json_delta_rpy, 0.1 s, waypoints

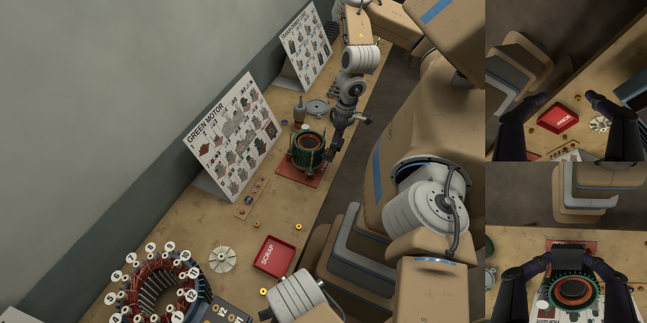R 232 -111 154, 0 0 -100, 2 100 0, 42, tips 0 -28 146, 0 30 146. L 192 435 92, 12 -13 -98, 71 70 0, 60, tips 0 39 146, 0 -38 146. Base. Camera 141 605 862, 37 -54 -76, -87 -48 -9

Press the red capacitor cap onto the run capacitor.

{"right": {"position": {"x": 2.4, "y": 2.6, "z": -1.1}, "grip": 0.21, "thumb": {"thumb_x": 0.0, "thumb_y": 21.0, "thumb_z": -6.5}, "index": {"index_x": 0.0, "index_y": -32.1, "index_z": -11.5}}, "left": {"position": {"x": -0.2, "y": 13.7, "z": 0.5}, "rotation": {"roll": 0.0, "pitch": 0.4, "yaw": 0.3}, "thumb": {"thumb_x": 0.0, "thumb_y": 0.6, "thumb_z": 0.3}, "index": {"index_x": 0.0, "index_y": 0.3, "index_z": 0.0}}, "base": {"forward": 0.5, "left": -0.6, "turn_left": 0.0}}
